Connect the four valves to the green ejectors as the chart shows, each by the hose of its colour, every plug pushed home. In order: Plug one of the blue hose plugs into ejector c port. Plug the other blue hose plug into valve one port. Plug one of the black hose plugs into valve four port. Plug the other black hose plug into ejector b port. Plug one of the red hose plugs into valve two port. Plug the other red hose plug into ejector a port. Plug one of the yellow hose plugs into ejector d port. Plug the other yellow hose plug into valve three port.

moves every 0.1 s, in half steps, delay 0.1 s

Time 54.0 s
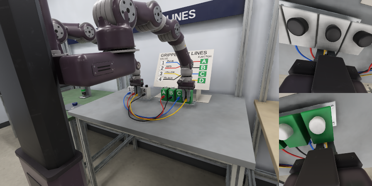C516 R568584465500600500584500446016e534480428 L488583520500600501584501445015e455481479

hold
L500496502
hold
R503496506 L502496504
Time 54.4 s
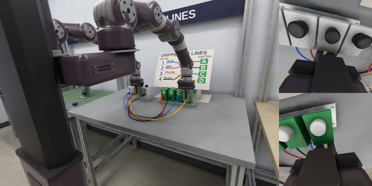C516 R569584466500600500584500446016e534480428 L489583521500600501584501445015e455481479

R505496510 L505496508
R509496517 L509496515
R512496521 L512496519
R514496523 L512496521
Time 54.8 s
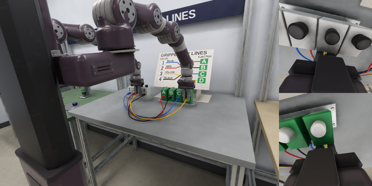C516 R569584467499600499584500446016e534482428 L489583521499600500584501445015e454483479

R514496523 L514498521
L512498521
R509496515504500496500
R507496513 L505496510
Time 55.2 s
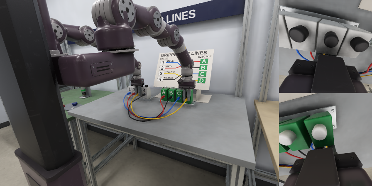C516 R570584468499600499584500446016e534486428 L490583523500600501584501445015e454486479

R503496508 L503496506
R502496502 L500496500
R498496496 L496496496
R496496496 L495496494
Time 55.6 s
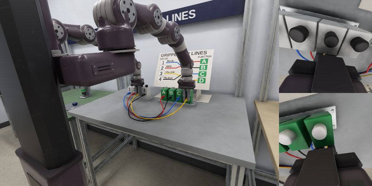C516 R570584467500600499584500446016e534483428 L490583523500600501584501445015e454484479

R496496496 L495496494
hold
L495496494
hold
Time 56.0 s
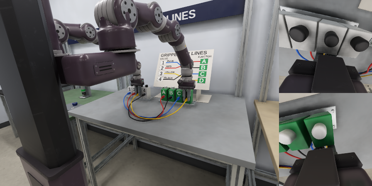C516 R570584467500600500584500446016e534480428 L490583523501600502584501445015e455481480

hold
R500496502 L500496502
R503494508 L503496508
R505496508 L505496508
hold
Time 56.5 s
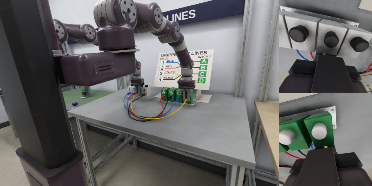C516 R570584467500600500584500446016e534482428 L490583523500600501584501445015e454483479

R502496504 L502496504
R498496500502500498519 L498496498502500498519
R498496498
hold
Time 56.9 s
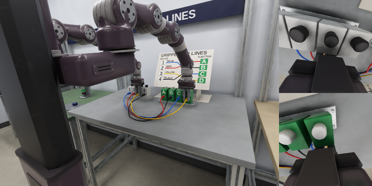C516 R570584468500600500584500446027e534482428 L490583523500600501584501445027e454483479

hold
R496494498
R496488498 L498490498
R496480496 L496478496
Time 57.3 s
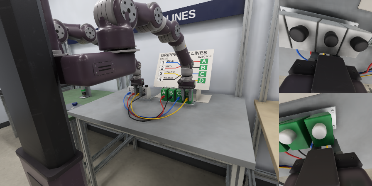C516 R570584468500600500584500446035e534481428 L490583523500600502584501445034e455482479

R495462492 L493460491
R491442485 L489442485
R488418481 L488420481
R486404479 L484404479
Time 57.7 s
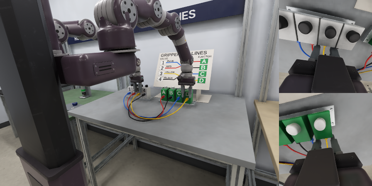C516 R569576466501600501584500446035e534470428 L489575521501600502584501445034e455471479

R486402479 L484402479
R487410483 L487412483498500500500
R491432489 L493434489
R495458494 L495458494
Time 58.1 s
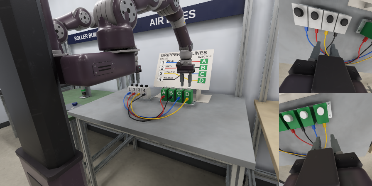C516 R566556462501600501584500446035e532450425 L486555517502600503584500445034e453450477

R496480498 L496480496
hold
hold
hold
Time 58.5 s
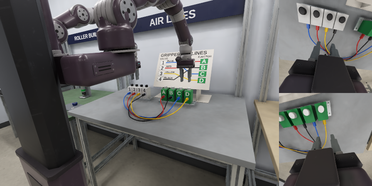C516 R566551461501600500584500446035e531445424 L486549516501600502584500445034e452446476

hold
hold
hold
hold
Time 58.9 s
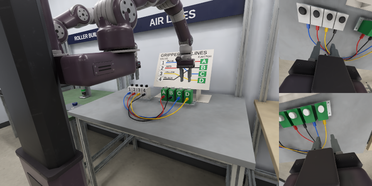C516 R566551461500600500584500446035e531445424 L486549516501600502584500445034e452446476

hold
hold
hold
hold
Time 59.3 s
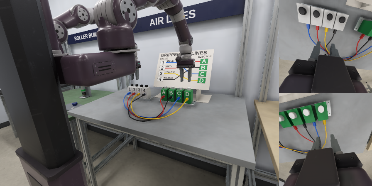C516 R566551461500600500584500446035e531445424 L486549516501600502584500445034e452446476

done
